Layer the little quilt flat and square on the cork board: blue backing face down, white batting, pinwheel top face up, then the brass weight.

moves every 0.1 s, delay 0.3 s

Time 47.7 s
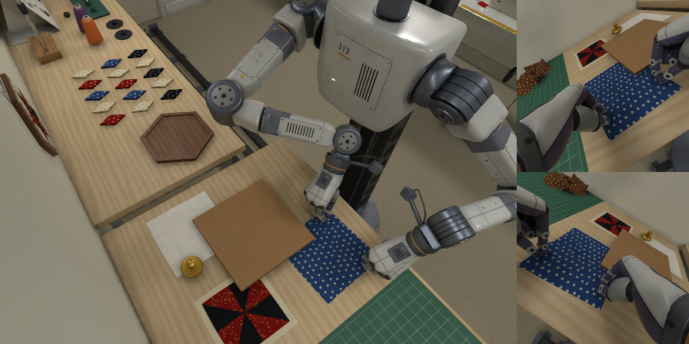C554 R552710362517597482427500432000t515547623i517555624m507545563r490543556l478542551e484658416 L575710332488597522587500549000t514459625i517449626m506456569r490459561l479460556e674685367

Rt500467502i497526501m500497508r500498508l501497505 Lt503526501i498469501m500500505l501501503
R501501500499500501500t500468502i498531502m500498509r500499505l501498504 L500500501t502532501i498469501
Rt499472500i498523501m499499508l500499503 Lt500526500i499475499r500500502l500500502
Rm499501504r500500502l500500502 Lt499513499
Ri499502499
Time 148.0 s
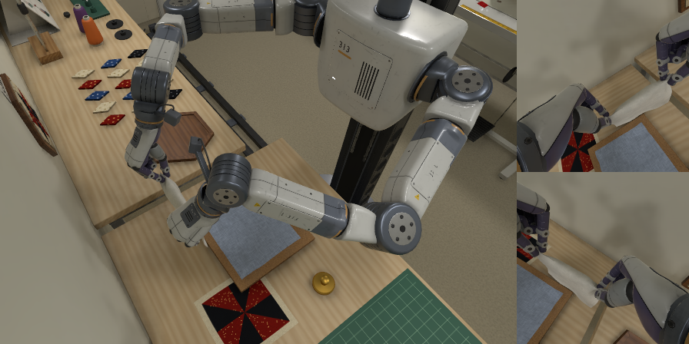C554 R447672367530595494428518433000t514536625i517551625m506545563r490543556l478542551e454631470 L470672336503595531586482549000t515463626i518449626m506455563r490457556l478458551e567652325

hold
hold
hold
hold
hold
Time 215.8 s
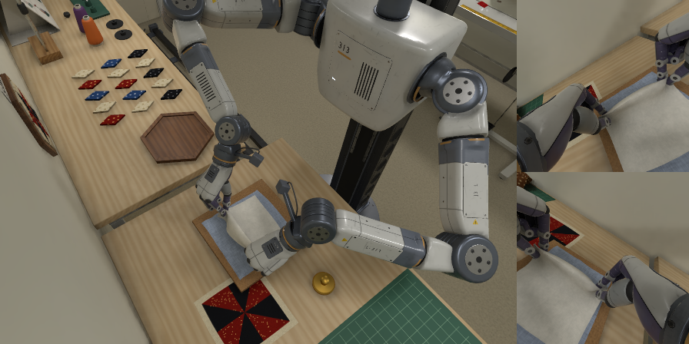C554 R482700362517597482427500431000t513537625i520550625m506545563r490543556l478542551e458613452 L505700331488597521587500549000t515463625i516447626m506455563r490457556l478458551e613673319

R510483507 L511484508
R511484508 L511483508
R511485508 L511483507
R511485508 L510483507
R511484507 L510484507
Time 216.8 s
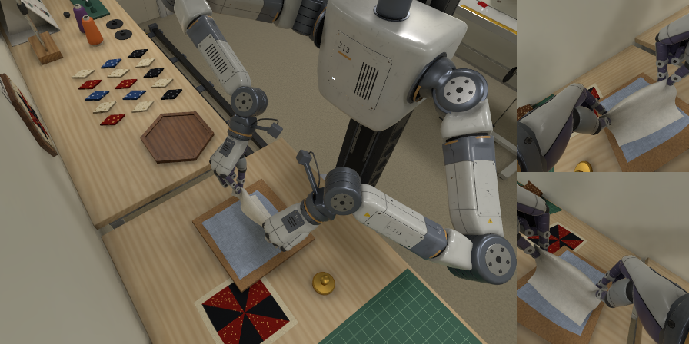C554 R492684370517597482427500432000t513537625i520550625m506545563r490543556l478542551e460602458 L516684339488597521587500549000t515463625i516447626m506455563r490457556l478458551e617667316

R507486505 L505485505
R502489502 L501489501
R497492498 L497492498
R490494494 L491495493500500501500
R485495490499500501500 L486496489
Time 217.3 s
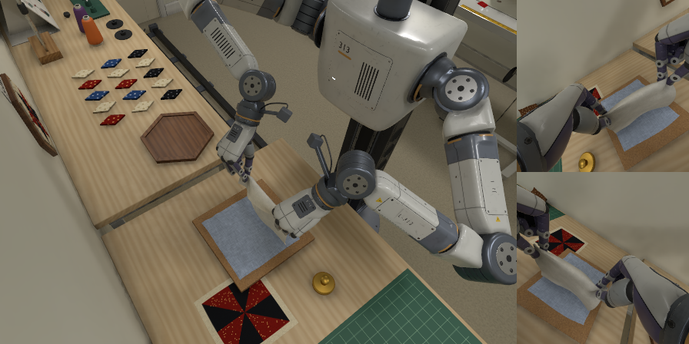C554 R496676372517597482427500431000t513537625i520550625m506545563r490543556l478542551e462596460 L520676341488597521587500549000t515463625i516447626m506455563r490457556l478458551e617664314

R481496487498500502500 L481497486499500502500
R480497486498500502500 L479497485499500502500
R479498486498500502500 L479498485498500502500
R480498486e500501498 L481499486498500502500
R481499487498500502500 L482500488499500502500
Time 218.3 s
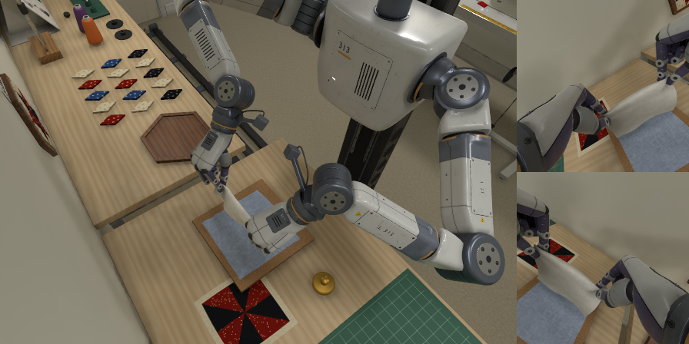C554 R480674361513597478427494431000t513537625i520550625m506545563r490543556l478542551e461597460 L504674330482597519587506549000t515463625i516447626m506455563r490457556l478458551e607664314

R484503488498500502500e500503494 L484503489499500502500
R483503488 L484504488499500502500
R485504489499500501500 L485503489499500502500
R488505492499500501500 L487503490499500502500
R491504494 L490502493
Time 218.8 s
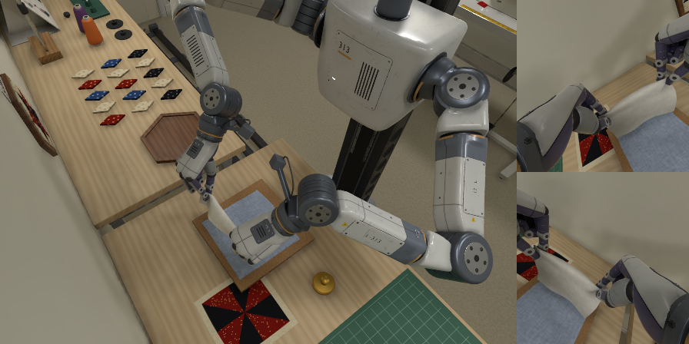C554 R471675355510596475428490432000t513537625i520550625m506545563r490543556l478542551e461599457 L495675324480596517587510549000t515463625i516447626m506455563r490457556l478458551e602664315

R493502496499500501500 L493503495499499501500
R496501498
hold
hold
hold
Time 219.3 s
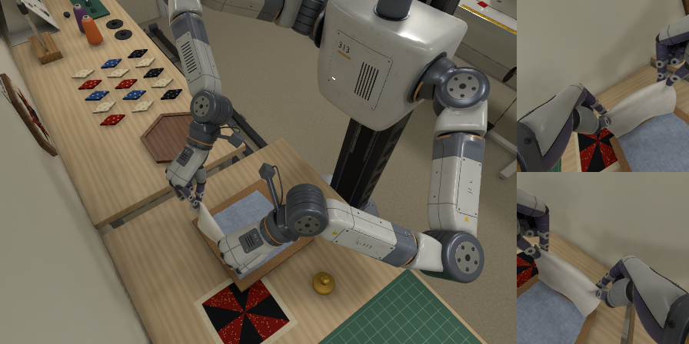C554 R468676352509596474428488432000t513537625i520550625m506545563r490543556l478542551e461601456 L491676321478596516586512549000t515463625i516447626m506455563r490457556l478458551e599665316

hold
hold
hold
hold
hold
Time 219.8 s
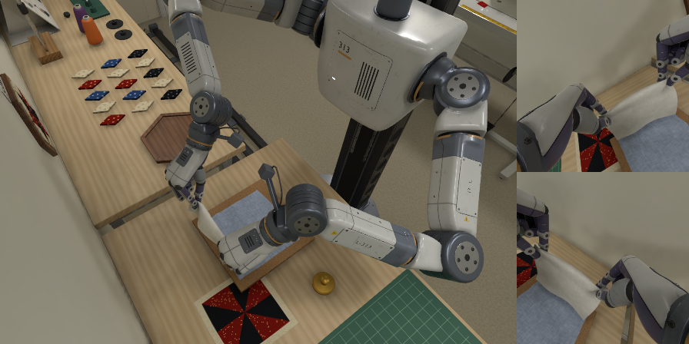C554 R468676352509596474428488432000t513537625i520550625m506545563r490543556l478542551e461601456 L491676321478596516586512549000t515463625i516447626m506455563r490457556l478458551e599665316

hold
hold
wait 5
R498500498 L498500499
R495500497 L496500497
R490501495499500501500 L492501495500500501500
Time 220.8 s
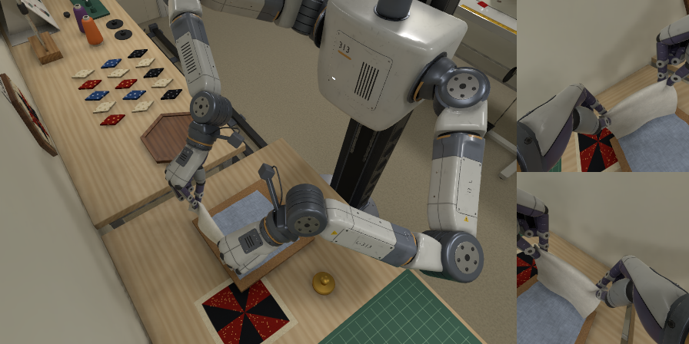C554 R468676352509596474428488432000t513537625i520550625m506545563r490543556l478542551e461601456 L491676321478596516586512549000t515463625i516447626m506455563r490457556l478458551e599665316

R488502494499499501500 L490502494499499501500
R487502492499499501500 L489503493
R488502492 L490503493499499501500
R489503492499499501500 L491504493
R490504493 L491504493500499501500
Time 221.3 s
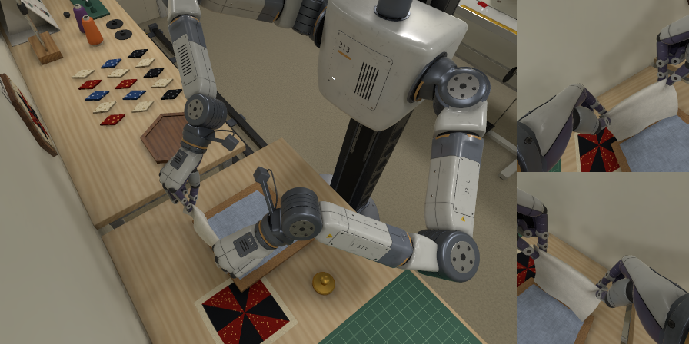C554 R462677349508596473429487431000t513537625i520550625m506545563r490543556l478542551e460602455 L487677319477596515586513550000t515463625i516447626m506455563r490457556l478458551e596665316

R490505493499499501500 L490506493500499501500
R489507493 L490509494
R492510495 L494512496499499501500
R497511498 L498513499
R504510503 L504510503
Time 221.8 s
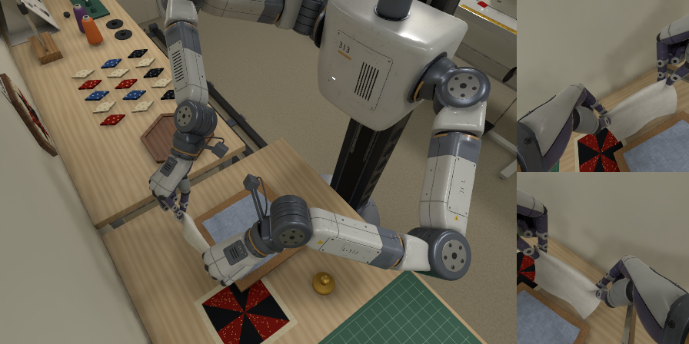C554 R458679346507596473430485430000t513537625i520550625m506545563r490543556l478542551e460605453 L482679316475596514585514551000t515463625i516447626m506455563r490457556l478458551e593666318

R508506506 L508507505
R510504508e499499504 L510504506
R510501508 L510502507
R511500508 L511501507
R512500509 L512501508e511500497
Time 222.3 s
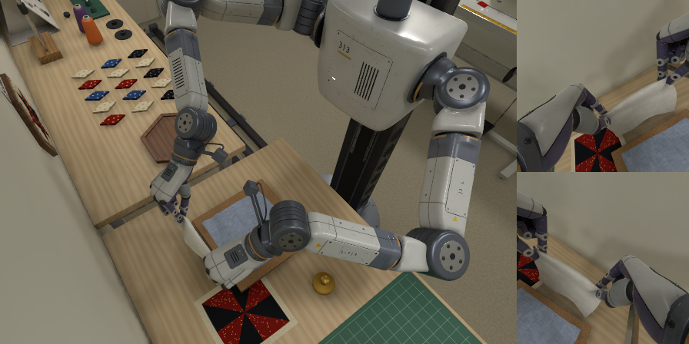C554 R459683347507596472430485430000t513537625i520550625m506545563r490543556l478542551e459607453 L484684317475596514584515551000t515463625i516447626m506455563r490457556l478458551e596668318

R513500509 L512501509
R512500509 L512500509500501500500
R512499509 L512500509
R512500509 L513500508
R513501510 L512500509
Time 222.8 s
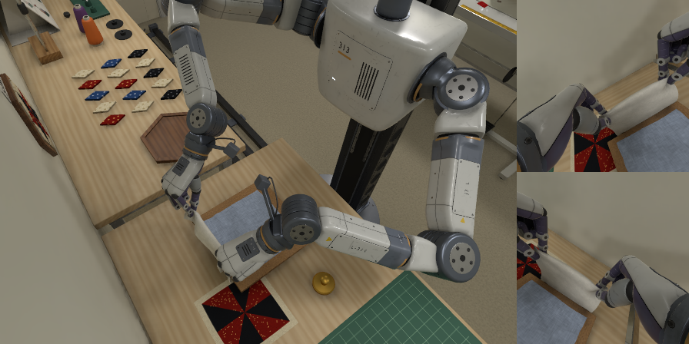C554 R466683352507596472430485431000t513537625i520550625m506545563r490543556l478542551e459607455 L490684321474596513585515551000t515463625i516447626m506455563r490457556l478458551e601669318

R512501509 L512501508
R511502509 L511501508501501499500
R511503508500501499500 L510502508
R511505508 L510503508
R511505508501501499500 L511505508500501499500
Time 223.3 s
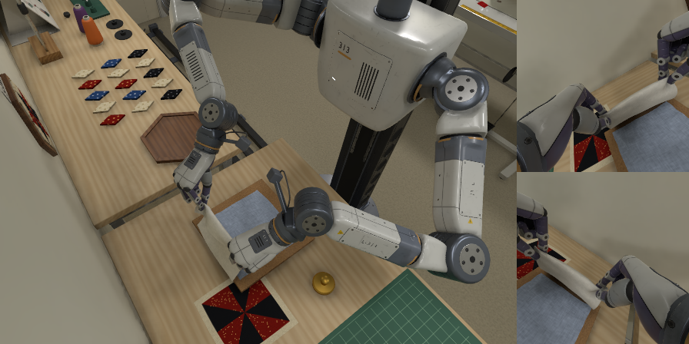C554 R471683356507596472430485431000t513537625i520550625m506545563r490543556l478542551e458607458 L495684325475596514585515551000t515463625i516447626m506455563r490457556l478458551e606670317

R510506507 L510505508
R510506507e501500498 L509506508501501499500
R510508507501501499500 L509507506501501499500
R509508507 L509507505501501498500
R510509507501500499500 L509507505
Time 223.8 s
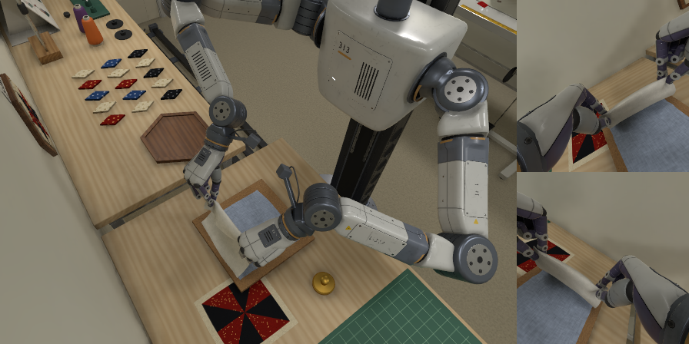C554 R476686360508596473429486431000t513537625i520550625m506545563r490543556l478542551e458609458 L500686329476596515586514549000t515463625i516447626m506455563r490457556l478458551e610671318

R508509506501500499500 L508508507501500499500
R508509506 L508508506501500499500
R507508505501500499500 L507507504
R506507504501500499500 L505505502501500499500
R503505503 L503504502
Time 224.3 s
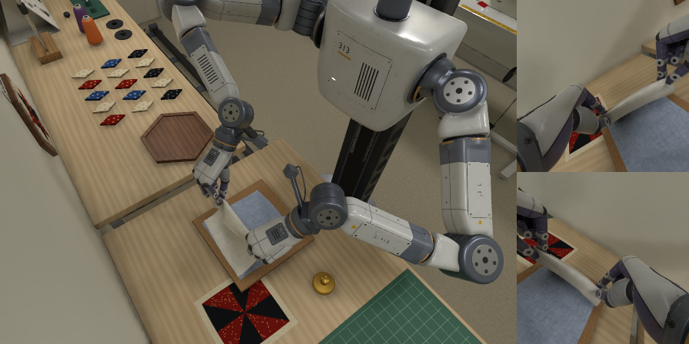C554 R481690363509596474428488432000t513537625i520550625m506545563r490543556l478542551e458611458 L505690332478596516586511549000t515463625i516447626m506455563r490457556l478458551e614672318

L502503501500500499500
L501501501
hold
hold
hold
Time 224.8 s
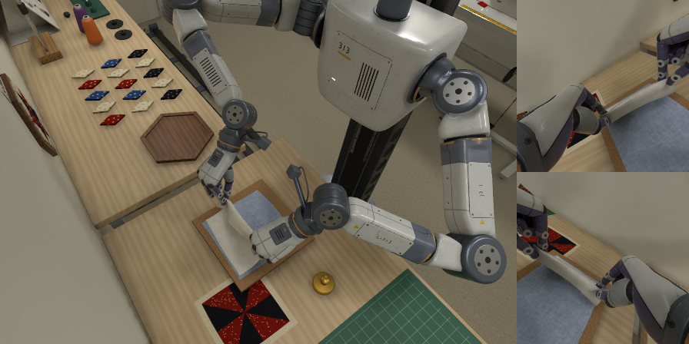C554 R482692364510596475428490432000t513537625i520550625m506545563r490543556l478542551e457612457 L506692333479596517587510549000t515463625i516447626m506455563r490457556l478458551e615673318

R500500500
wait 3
R499498499 L499499499
R498496498 L497497498
R495493496500499500500 L496495497
R493492495 L495494496500499501500
R492492494499499501500 L494493495
R492493494499499501500 L493493495499498501500
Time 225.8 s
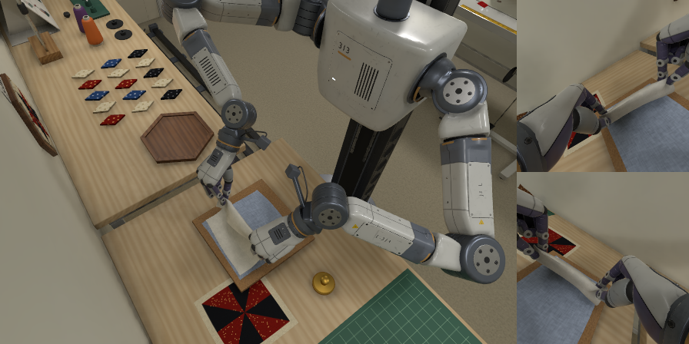C554 R482691363510596475428490431000t513537625i520550625m506545563r490543556l478542551e457611458 L505691332480596517587510549000t515463625i516447626m506455563r490457556l478458551e614672318

R492493494499498501500 L493493495
R491493494 L494494495499498501500
R492494493499498500500 L494494494
R491494492499498501500 L494494493500498501500
R490494491499498501500 L493494492500498501500
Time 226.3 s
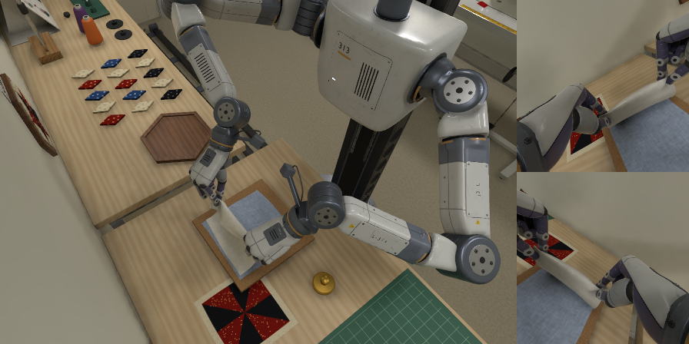C554 R478687360509596474430488430000t513537625i520550625m506545563r490543556l478542551e458609458 L502688330478596515585511551000t515463625i516447626m506455563r490457556l478458551e611671318

R490494491500498501500 L493495492499497501500
R491494491499498500500e502493497 L493495493499497501500e495496498
R492495492499497501500 L495496495
R495497495 L498497496
R500499497 L501500499500499500500
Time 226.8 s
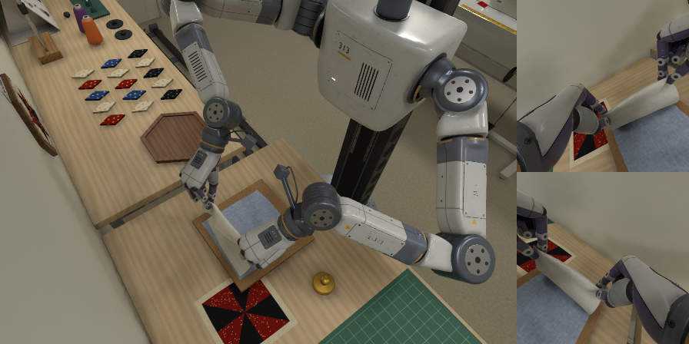C554 R473684356509596474432487428000t513537625i520550625m506545563r490543556l478542551e458607458 L499685326476596514583513554000t515463625i516447626m506455563r490457556l478458551e608671317

R505501501 L505502501
R509504504 L508504505
R510506507 L509506506
R509506507500500499500 L508506506500501500500
R507506507501501499500 L507507505
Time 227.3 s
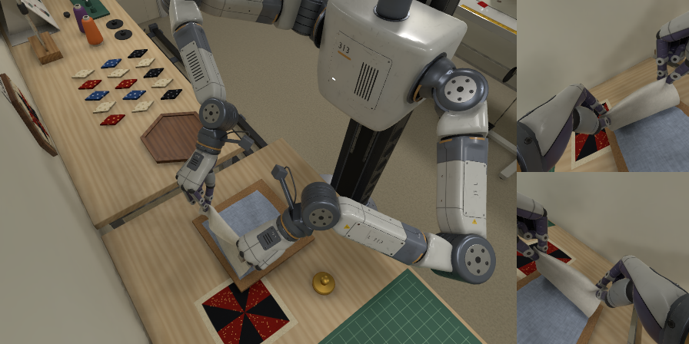C554 R474684355509596473434486427000t513537625i520550625m506545563r490543556l478542551e459607457 L500685326475596513582514556000t515463625i516447626m506455563r490457556l478458551e609670317

R508507506501501499500 L507507505501502499500
R508508506501501499500 L507506505
R507508506501501499500 L507507504501501498500
R507508506501501499500 L506507505
R506508505501501499500 L506507505501501499500
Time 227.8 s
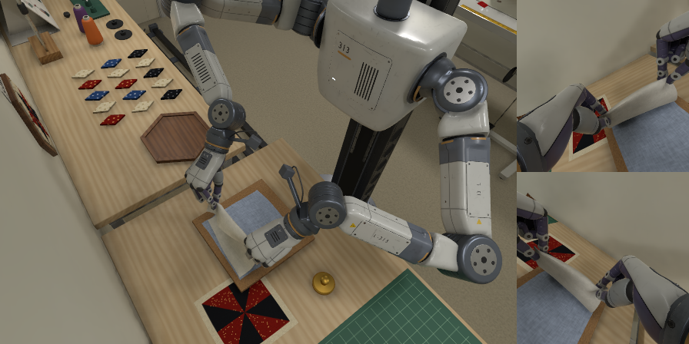C554 R478687358510596474433487427000t513537625i520550625m506545563r490543556l478542551e458609457 L503688329476596514583513554000t515463625i516447626m506455563r490457556l478458551e613671318

R506507504 L506507505501501499500
R506506504 L505506503
R505505503501500500500 L504505503
R503504503 L503503502
hold
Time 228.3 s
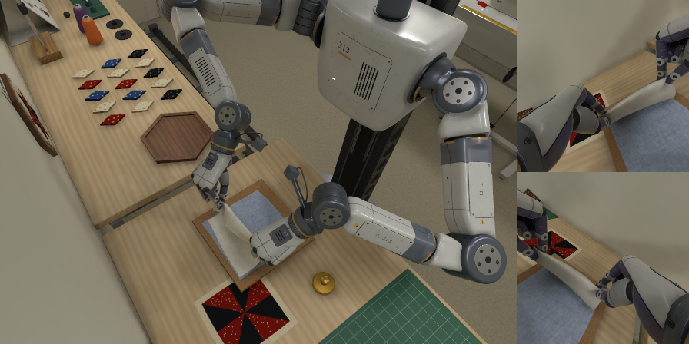C554 R481691361511596475432489428000t513537625i520550625m506545563r490543556l478542551e458611457 L506692331478596516584510554000t515463625i516447626m506455563r490457556l478458551e615672318

hold
hold
R498497499 L498498499
R496495498 L496495497
R494492496 L493492496
R493490495499500500500 L492490494
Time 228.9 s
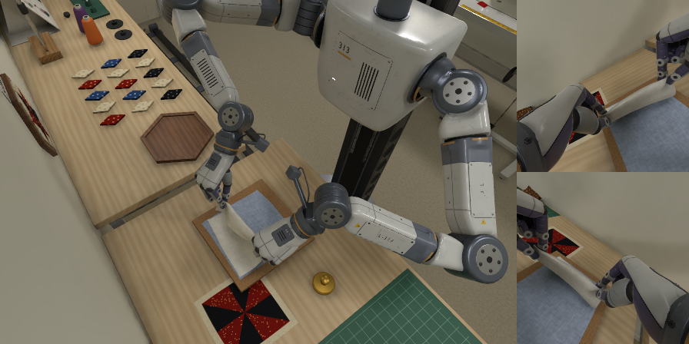C554 R482692361511596476431490428000t513537625i520550625m506545563r490543556l478542551e458611457 L507692332478596516584510554000t515463625i516447626m506455563r490457556l478458551e616673318

R492489495 L491490494499500501500
R491489495 L491489493
R490489494499500501500 L491490494
R490489493 L491490493500500501500
R489491493 L490490493
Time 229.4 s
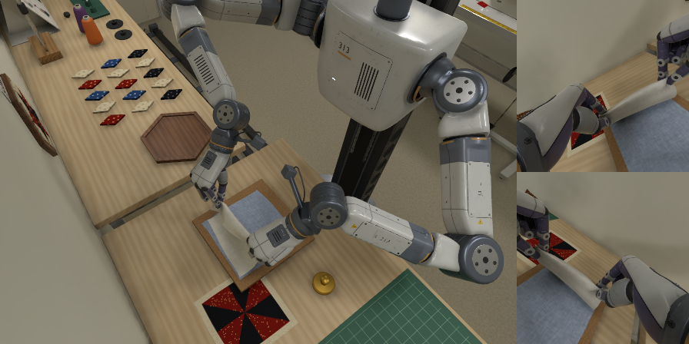C554 R479688359511596475431489428000t513537625i520550625m506545563r490543556l478542551e458609458 L503688329478596515584511553000t515463625i516447626m506455563r490457556l478458551e612671318

R489491493499500501500 L489490493499500501500
R488491492e503493498 L488490493499500501500
R488491492 L487491492499500501500
R488493491 L488493492
R488495491499500501500 L488495491
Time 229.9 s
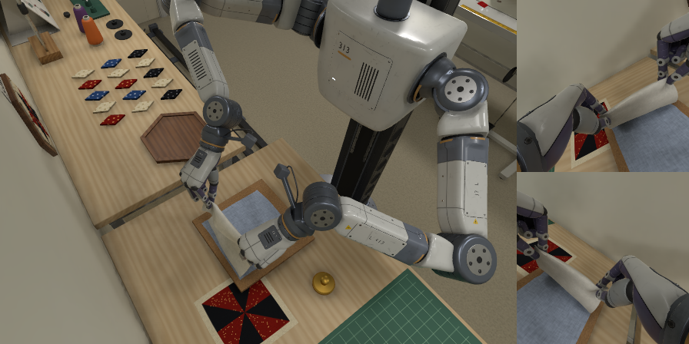C554 R473683356509596474432487428000t513537625i520550625m506545563r490543556l478542551e459606458 L498683326476596514584513553000t515462625i516447626m506455563r490457556l478458551e607669317

R488498491 L488497492500500501500
R487499491 L487498491
R487499491 L487499491499500501500
R487498491 L487500490
R486498491 L487499490
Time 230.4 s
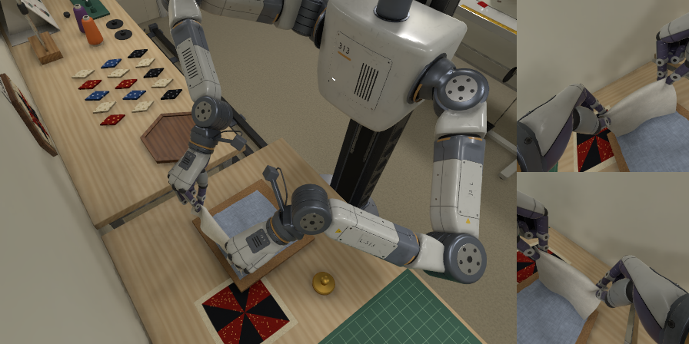C554 R467680352508596473432486428000t513537625i520550625m506545563r490543556l478542551e459605456 L492680322475596514584514553000t515462625i516447626m506455563r490457556l478458551e601668317

R486499491 L488499490500499501500e491495500
R486500491499499501500 L488500492
R488502492 L489502492500499500500
R489505493 L491506494500499500500
R492509495500499500500 L494509496
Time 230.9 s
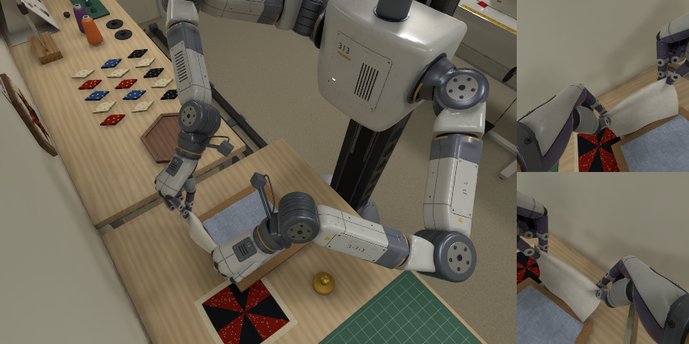C554 R461680347508596473432486428000t513537625i520550625m506545563r490543556l478542551e460605453 L486680317474596513583515553000t515462625i516447626m506455563r490457556l478458551e596666317

R499509500 L501510501500499500500
R506507505 L507506505
R512504509e499499504 L512503508
R513502510 L514501509
R513501510 L514500510
